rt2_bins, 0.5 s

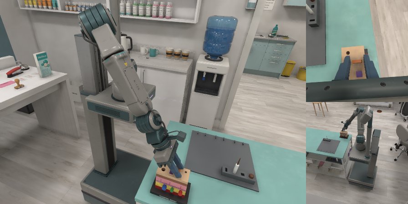R 475 -338 142, 57 1 -82, 2 -100 0, 28. Base. Camera 515 -763 666, -30 81 -50, 93 37 5

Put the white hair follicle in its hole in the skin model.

0 188 129 165 128 127 121 190 128 128 128
